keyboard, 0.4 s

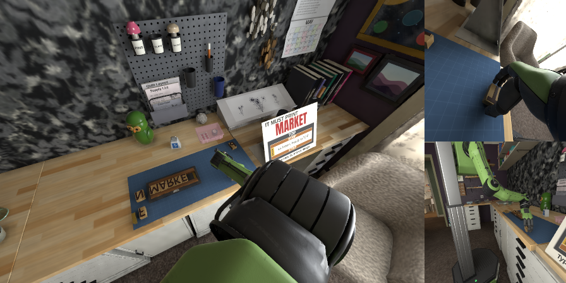R 133 797 420, 0 100 0, 99 0 11, 62, tips 15 8 125, 23 85 125, 7 85 125, -10 40 66. Base. Head -48 50. Camera 1569, 0 77 64, 100 0 0

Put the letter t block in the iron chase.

> a1 f1 x6 thumb 0 5 0 index 0 -5 0 middle 0 -5 0
